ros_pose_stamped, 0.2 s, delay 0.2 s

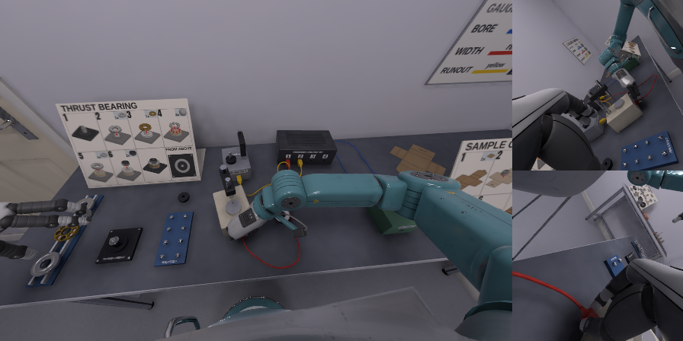R 329 -1 42, 18 7 -98, -24 97 3, 4, tips 16 35 124, 16 62 126, 7 45 63. L 311 338 219, 12 -32 -94, -32 88 -34, 96, tips 15 12 123, 21 -106 124, 4 -106 125. Base. Camera 135 -12 539, 65 -10 -75, -16 -99 0
right_pose: {position: {x: 0.3288, y: -0.0013, z: 0.0424}, orientation: {x: -0.118, y: 0.988, z: 0.024, w: 0.094}}
right_gripper: {position: 0.0038}
right_thumb: {thumb_x: 0.0162, thumb_y: 0.0347, thumb_z: 0.1245}
right_index: {index_x: 0.0156, index_y: 0.0617, index_z: 0.1259}
right_middle: {middle_x: 0.0068, middle_y: 0.0452, middle_z: 0.0627}
left_pose: {position: {x: 0.3105, y: 0.3379, z: 0.2187}, orientation: {x: -0.169, y: 0.970, z: -0.171, w: 0.031}}
left_gripper: {position: 0.0960}
left_thumb: {thumb_x: 0.0152, thumb_y: 0.0120, thumb_z: 0.1231}
left_index: {index_x: 0.0212, index_y: -0.1057, index_z: 0.1242}
left_middle: {middle_x: 0.0041, middle_y: -0.1062, middle_z: 0.1253}
base: {forward: 0.0000, left: 0.0000, turn_left: 0.000}

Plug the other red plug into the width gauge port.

right_pose: {position: {x: 0.3293, y: -0.0024, z: 0.0420}, orientation: {x: -0.117, y: 0.988, z: 0.023, w: 0.094}}
right_gripper: {position: 0.0137}
right_thumb: {thumb_x: 0.0161, thumb_y: 0.0244, thumb_z: 0.1244}
right_index: {index_x: 0.0156, index_y: 0.0705, index_z: 0.1251}
right_middle: {middle_x: 0.0068, middle_y: 0.0432, middle_z: 0.0657}
left_pose: {position: {x: 0.3106, y: 0.3378, z: 0.2189}, orientation: {x: -0.169, y: 0.970, z: -0.171, w: 0.031}}
base: {forward: -0.0001, left: 0.0000, turn_left: 0.000}
